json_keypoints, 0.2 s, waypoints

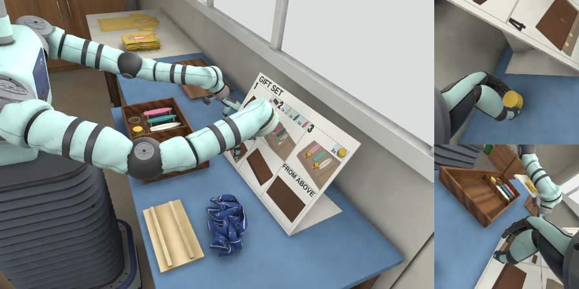R 592 -238 111, -1 0 -100, -12 99 0, 30, tips 13 18 105, 18 60 105, 3 61 105. L 698 9 35, -1 1 -100, -90 44 1, 30, tips 13 -16 104, 17 -60 105, 3 -58 105. Base. Camera 319 -869 677, 26 74 -62, 95 -32 2
{"right": {"points": [593.3, -238.8, 231.5, 595.3, -263.2, 111.4, 589.3, -213.6, 111.6], "thumb": [12.7, 17.9, 104.5], "index": [17.9, 60.3, 105.2], "middle": [3.5, 60.7, 105.2]}, "left": {"points": [698.3, 8.2, 154.7, 674.9, 20.1, 34.9, 720.3, -1.9, 34.5], "thumb": [12.9, -16.1, 104.3], "index": [17.4, -59.9, 105.2], "middle": [3.1, -58.3, 104.7]}, "base": [0.0, 0.0, 0.000]}

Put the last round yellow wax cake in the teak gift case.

{"right": {"points": [593.1, -238.2, 231.8, 595.0, -262.6, 111.7, 589.2, -213.3, 111.8], "thumb": [12.9, 17.5, 104.6], "index": [17.9, 60.4, 104.9], "middle": [3.4, 60.5, 105.0]}, "left": {"points": [694.1, 11.6, 190.6, 677.6, 19.8, 70.7, 709.9, 4.2, 70.6], "thumb": [13.8, -25.1, 103.2], "index": [17.1, -54.1, 104.2], "middle": [3.2, -55.8, 104.4]}, "base": [0.1, 0.2, 0.000]}
